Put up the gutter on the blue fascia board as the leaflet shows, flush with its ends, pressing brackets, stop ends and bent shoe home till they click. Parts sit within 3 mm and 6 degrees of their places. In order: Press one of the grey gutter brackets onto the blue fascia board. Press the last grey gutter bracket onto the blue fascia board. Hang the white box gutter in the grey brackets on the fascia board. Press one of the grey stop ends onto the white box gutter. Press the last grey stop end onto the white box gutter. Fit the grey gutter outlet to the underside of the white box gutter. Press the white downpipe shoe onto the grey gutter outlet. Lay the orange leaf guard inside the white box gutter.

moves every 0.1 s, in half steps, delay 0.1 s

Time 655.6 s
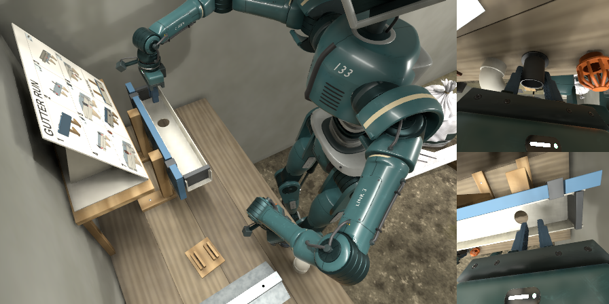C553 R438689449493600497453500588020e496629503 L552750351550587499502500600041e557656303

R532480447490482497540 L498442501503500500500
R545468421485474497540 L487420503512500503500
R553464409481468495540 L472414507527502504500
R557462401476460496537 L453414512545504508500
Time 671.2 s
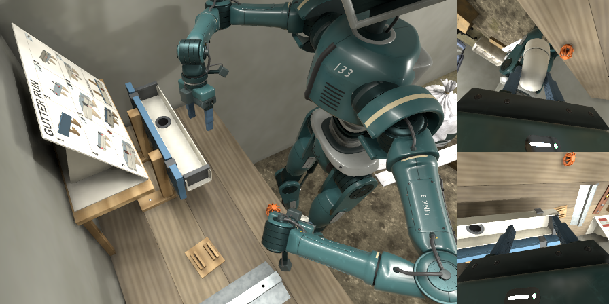C553 R483675407506597475566477428076e493638493 L550703345543576549412523542044e592639288

R590512421463482499500 L460410537506470472500
R591518422457482501500 L459414535504472473500
R589522422453482502500 L467432529504478479500
R589526422447482501500 L475450523503484485500
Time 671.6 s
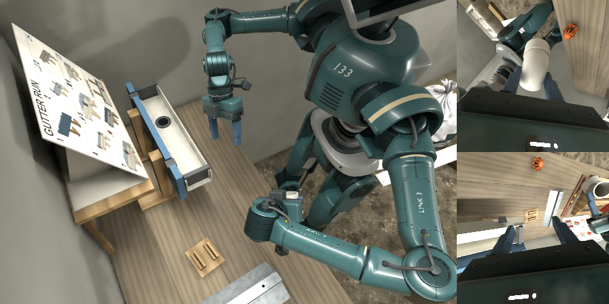C553 R503677390511587452574460446076e494647490 L542684353546565561411540524044e584637289

R588526427443484505500 L487472513503490490500
R585522437438486506500
R581516448434488507500
R576510460434490507500
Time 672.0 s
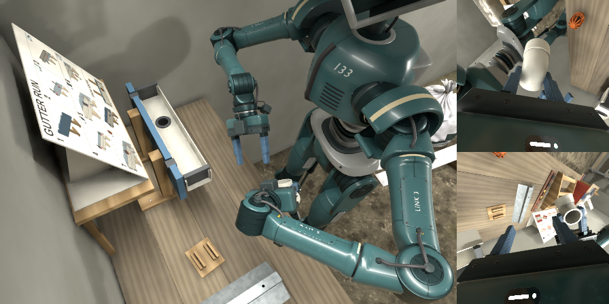C553 R521682375517562423580446474076e500664490 L538677356546561565413546518044e582637289

R565508463442492508500
R554506462452494507500
R543506458464496506500
R534506460474498503500
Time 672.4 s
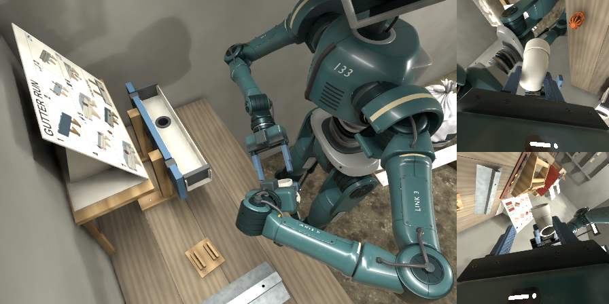C553 R535683367520526406584445503076e512682491 L539678356546561565413546518044e582637289

R519504475486500501500
hold
hold
hold
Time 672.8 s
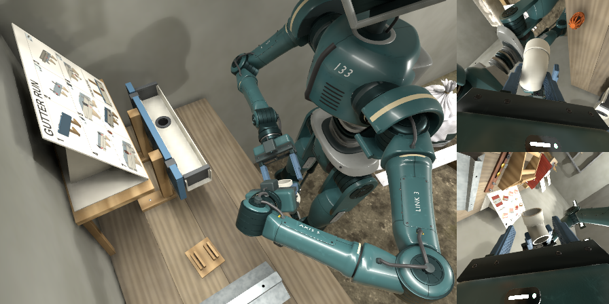C553 R540684361521514403585448510076e517688488 L539678356546561565413546518044e582637289

hold
B500500498
B500500496
B500500494
B500499493
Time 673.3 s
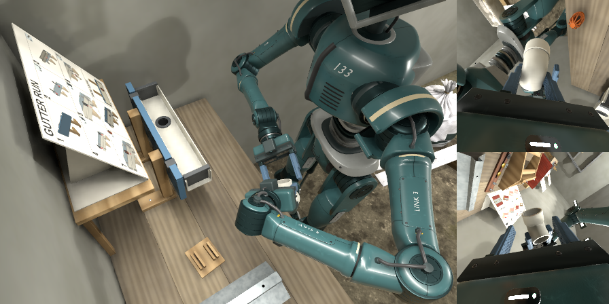C553 R540684361520514403585447510076e517688488 L538678356546561565413546519044e581637289

B500499491
B500499489
B501499488
B501498486
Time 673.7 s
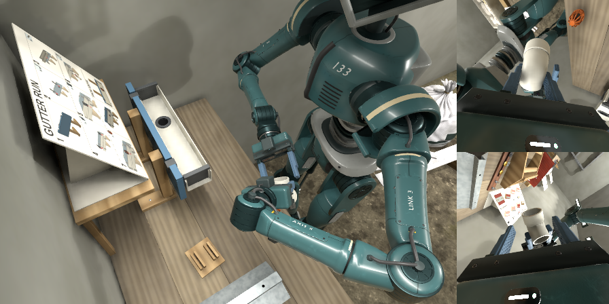C553 R538684363518515403585447508076e519687490 L536678358548561564414546521044e577637290

B501498485
B500499484
B500499483
B500498483
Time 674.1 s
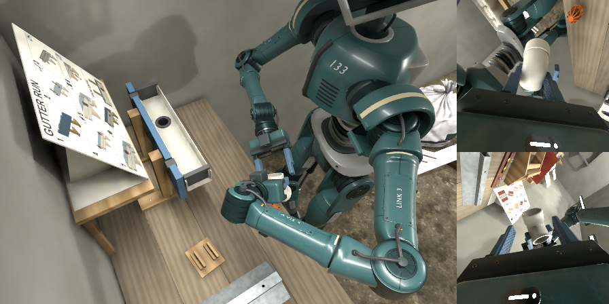C553 R535684366513514402585447504076e521687494 L533678361550561562415546524044e571637291

B501498482
B501498482
B500498482
B500498483
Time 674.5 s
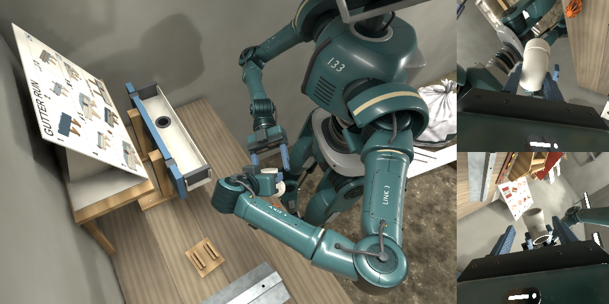C553 R532684370508514401585447499076e524687499 L530678365554561559416546529044e564637293

B500499483
B501499484
B501499484
B501498485
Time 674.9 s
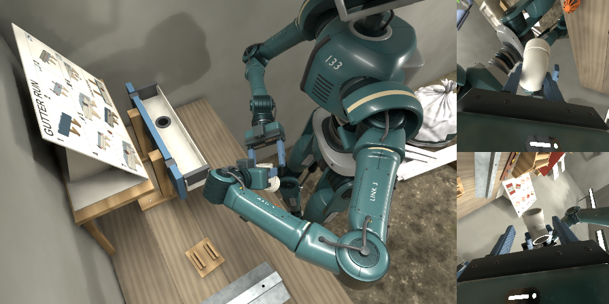C553 R529684374503515401585447495076e528687503 L527678369556561556418546533044e557637296

L500500500 B500498487
B500499489
B500499490
B500499491
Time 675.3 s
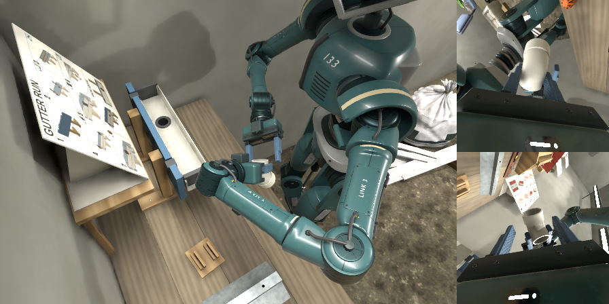C553 R527684377500514401585447492076e531687506 L524678372559561554419546536044e552637298

B500499493
B500500496
B500500498
hold
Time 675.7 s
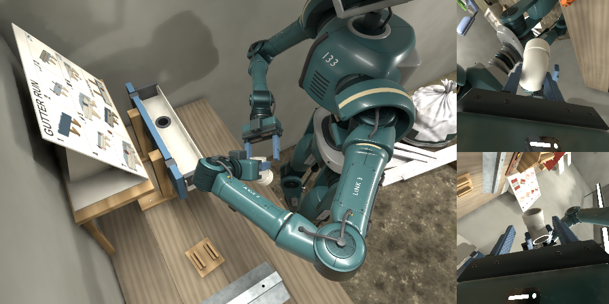C553 R526684379497514401585447490076e532687507 L523678374560561553420546538044e549637299

hold
hold
hold
hold
hold
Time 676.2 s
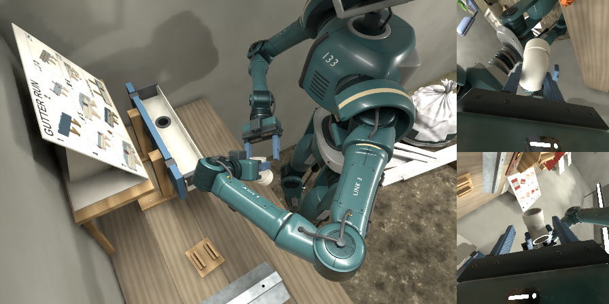C553 R526684379497515401585447490076e533687507 L523678374560561553420546538044e549637299

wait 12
B495497498
B487493496
B482490494
B486492496
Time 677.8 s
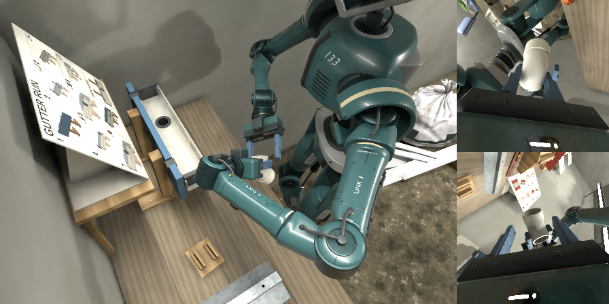C553 R528684381497515401584447489076e535687509 L525678376560560552420546539044e551637300

B494496492
B498497480
B498496466
B497495462
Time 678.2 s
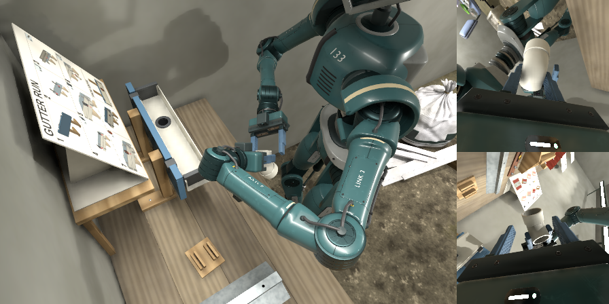C553 R529684386492515401584447486076e542688513 L526678381562560550422546542044e551637304

B498497471
B501500485
B507504487
B513508481
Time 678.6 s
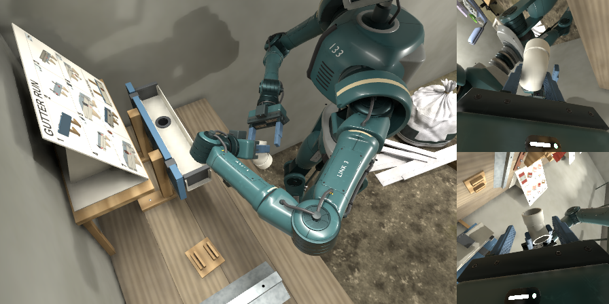C553 R527684392485515402583448480076e549687519 L524678388566561545425546548044e541637310

B514508479
hold
hold
hold
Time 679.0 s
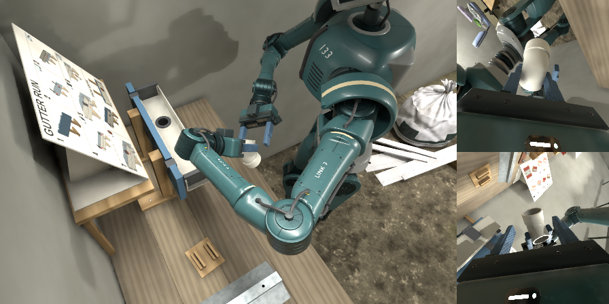C553 R520684394481515403582447476076e549687519 L516678389568560542427546551044e530637311

hold
hold
hold
hold
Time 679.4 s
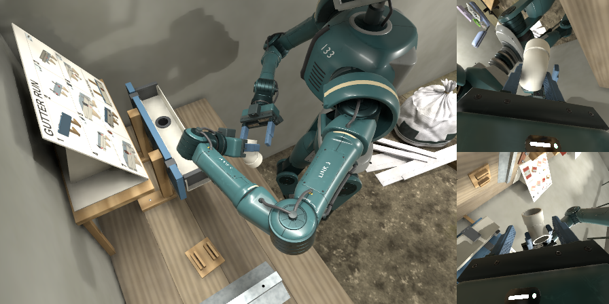C553 R521684394481515403582447476076e549687519 L517678389568561542427546551044e531637311

hold
hold
R497504480
R495508461502498499500
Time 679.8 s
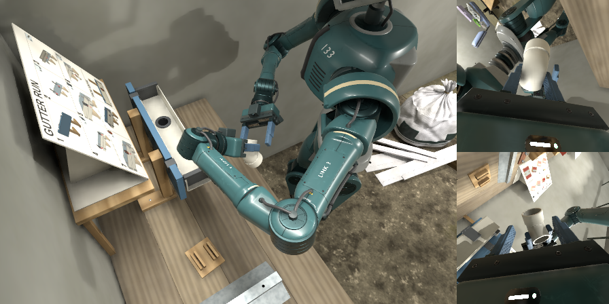C553 R521684393481515403582448476076e549687519 L517678389568561542427546551044e531637311

R493510449
R490508452
R492508455
R493506462
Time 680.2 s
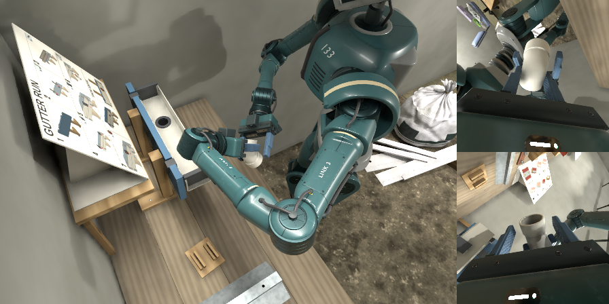C553 R519686383482515403582447477076e546689510 L517678389568561542427546551044e531637311

R495504478
hold
R500500500
R500500500500500500460
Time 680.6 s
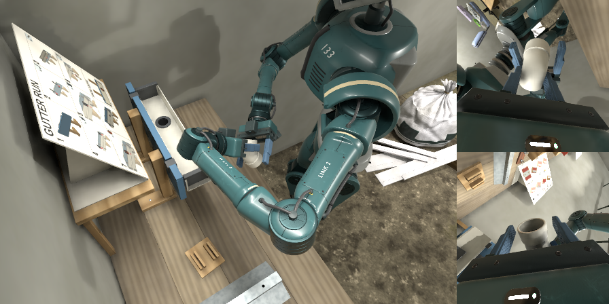C553 R518686379482515403582447477076e545690505 L517678389568561542427546551044e531637311

R500500500500500500460
R500500500500500500460
R500500500500500500460
R500500500500500500460
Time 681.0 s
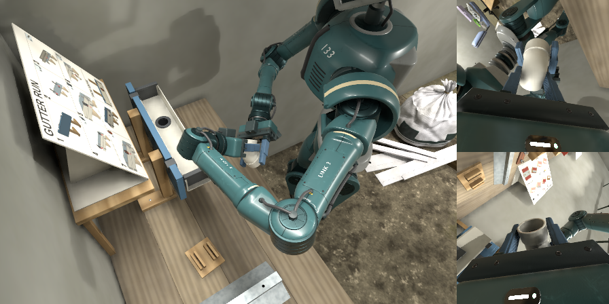C553 R518686379482515403582447477050e545690505 L517678389568561542427546551044e531637311

R500500500500500500490
R500500500500500500490
R500500500500500500490
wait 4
L500500500500500500522
hold
hold
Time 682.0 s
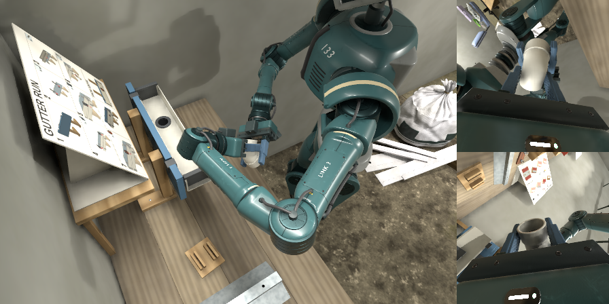C553 R518686379482515403582447477049e545690505 L517678389567561542427546551052e531637311

hold
hold
hold
L491490495
L472476484
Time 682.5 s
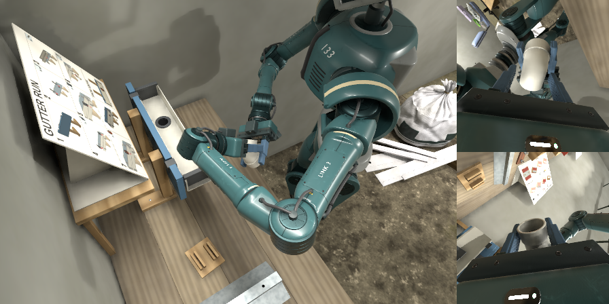C553 R518686379482515403582447477049e545690505 L517678389567561542427546551066e531637311

R488506507495506494500 L450464479500502503470
R465520520486514483500 L432462482497504510500
R442536536478524469500 L422476508495508519500
R429544552470530460500 L417502543492514535500
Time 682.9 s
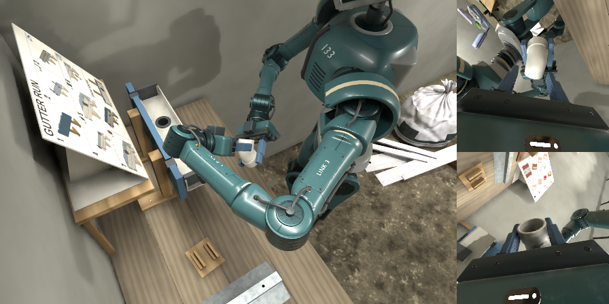C553 R515688381478512403577442475049e547692506 L508671386566563541426544551052e528635313

R426548564467534455500 L418524568491520543500
R426550574465534453500 L420532576489520547500
R433550579464530452500 L419532578489520547500
R438550583464528452500 L419532578489520547500
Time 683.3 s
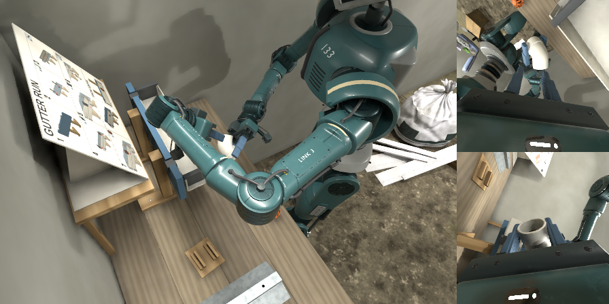C553 R500698394459501409549416477049e557697511 L491674397551581529423527558036e514634326

R442550584463528453500 L417532579488522546500e446482586
R443548586461528451500 L417530579485524545500
R448544585461526451500 L417530579481524543500
R452542584460526453500 L416530577480524542500
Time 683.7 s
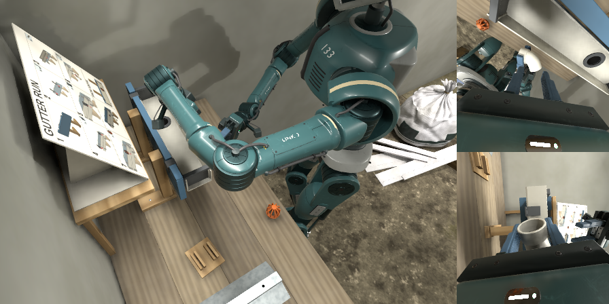C553 R487708411440495420513401497049e559695518 L474680413526595514428509569036e503630344

R454542580458526454500 L416528577480524542500
R456540576458524454500 L417526576478526543500
R458538572458524454500 L419528575477526541500
R461534567457526455500 L421528571479524537500
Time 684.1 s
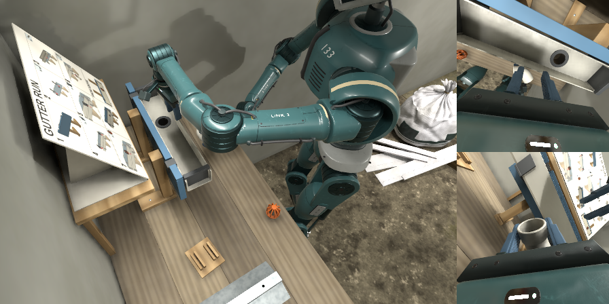C553 R477717429425496434481406527049e561694522 L456686429498600497440502580036e497628367

R462532561455528456500 L435540554485518530500
R461530554455528459500 L461556528492510519500
R462526545455528462500 L482568507
R463524537455530462500 L493568501500502503500
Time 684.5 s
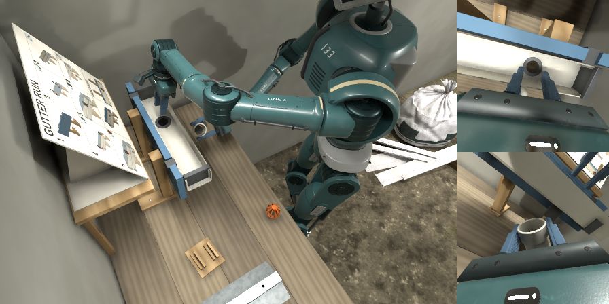C553 R469724442414503449462429560049e565696521 L444694440478597487450500587036e497631385

R462522530453532463500 L498560501
R463520521453532466500 L500546500
R465516510455532469500e492512455 L502534499
R460510498458532472500e482508448 L500526500
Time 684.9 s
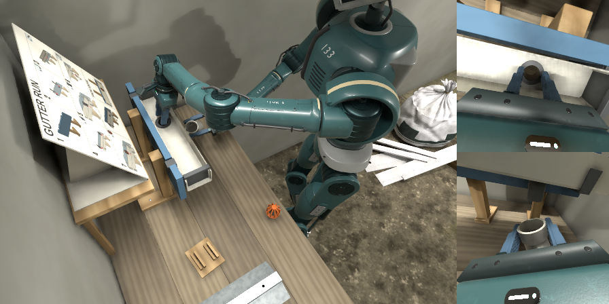C553 R461729449406512467465465587049e568700513 L443706440477596487451500587036e497638387

R457506488465526479500e473504447 L500518500
R454502480480516488500
R449498477491508495500
R449498474
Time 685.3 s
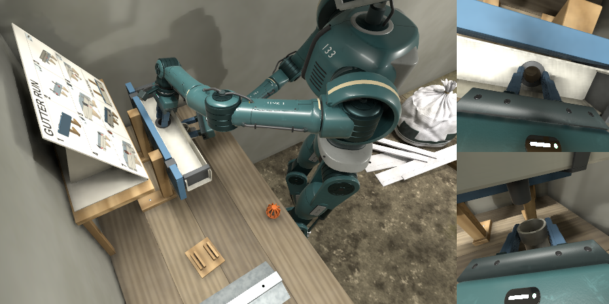C553 R452730447404520480479493597049e562701503 L443708440476596487451500587036e498639387

R452498475
R454498475
R465498482
R483500491
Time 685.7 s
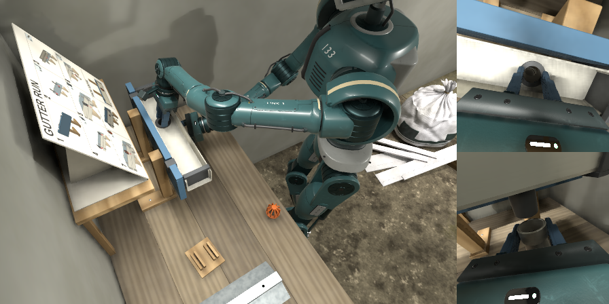C553 R442729442404520481480494598049e554698494 L443708440476596487451500587036e498639387

hold
hold
hold
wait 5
R496502501
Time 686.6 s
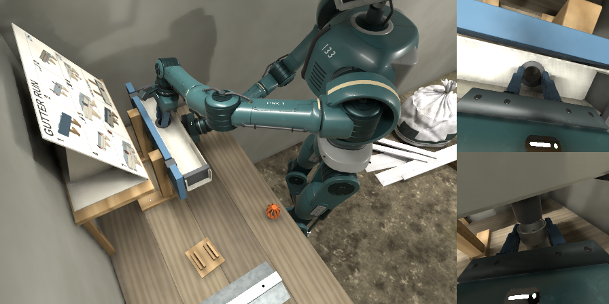C553 R440729440404520481479494598049e552697492 L443708440476596487451500587036e498639387

hold
R497502500
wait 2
R498496501500502500500
R500488503
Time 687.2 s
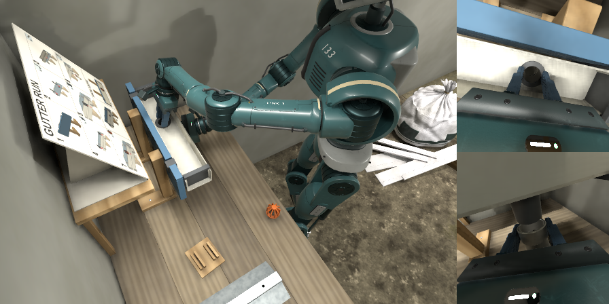C553 R440729440404520481479494598049e552697492 L443708440476596487451500587036e498639387

R500486503
R498488501
R493492498
R489494496
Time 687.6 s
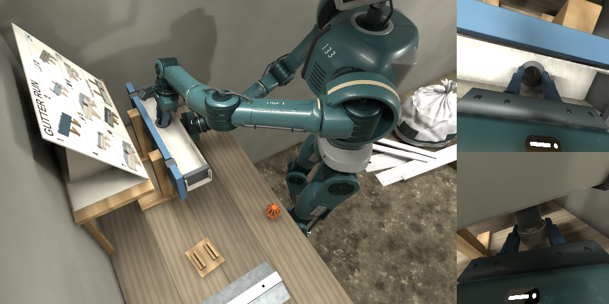C553 R440727441404520482480494598049e552697493 L443708440476596487451500587036e498639387

R492492496497500502500
R496488498495500507500
R496484501491500515500
R496480501489500522500
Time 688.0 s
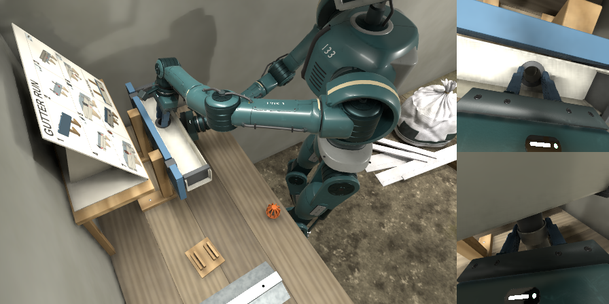C553 R439725440403518481480495598049e552697493 L443708440476596487451500587036e498639387

R497480500492500516500
R500494500497500505500
hold
hold
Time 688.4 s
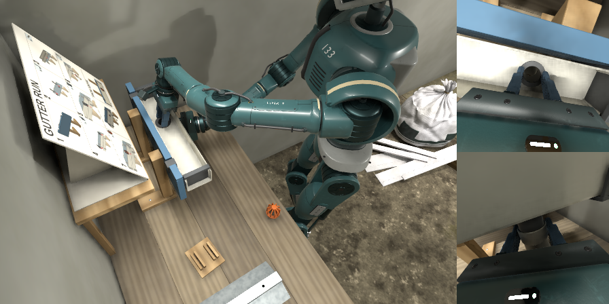C553 R438722440402508481481498598049e552697492 L443708440476596487451499587036e498639387

R498492501496500508500
R498484501493500513500
R500480500495500509500
R500482500
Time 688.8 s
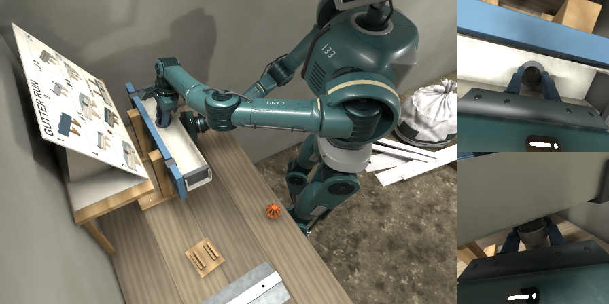C553 R438720440402502481481500598049e551697492 L443708440476596487451499587036e498639387

R500488500
R498486501
hold
hold
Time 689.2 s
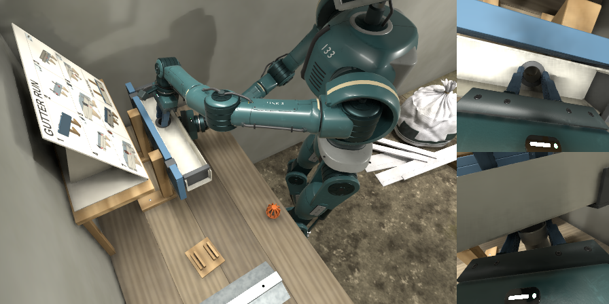C553 R438719440402502481481500598049e551697493 L443708440477596487451500587036e498639387

R497492500
R497496500
hold
hold
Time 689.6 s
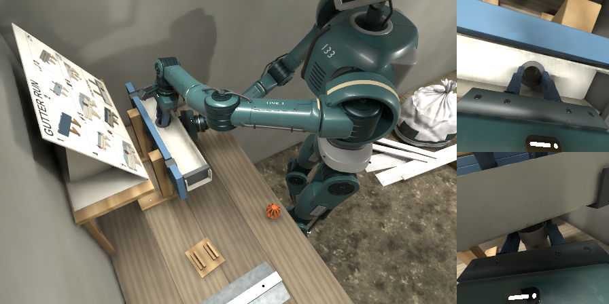C553 R438719440402501481481500598049e551697493 L443708440477596487451500587036e498639387

hold
R500502500
R498506501
R498508501
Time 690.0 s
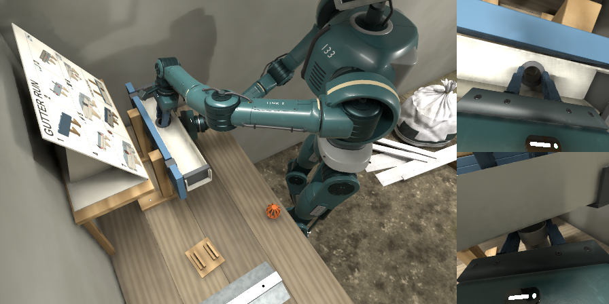C553 R438719440402500481481500598049e551697493 L443708440476596487451499587036e498639387

hold
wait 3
R500506500500500497519
R498504501
hold
